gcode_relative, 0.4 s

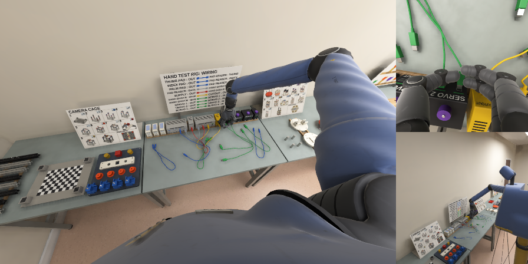R 778 -400 47, -4 -4 -100, -11 99 -4, 3, tips 0 -16 160, 15 6 158, -15 13 161. Base. Head -12 52. Camera 132 -23 883, 60 -12 -79, -21 -98 0

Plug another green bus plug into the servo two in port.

G91 G1 X2.2 Y0.2 Z0.4 A0.0 B0.0 C0.0 S0.0
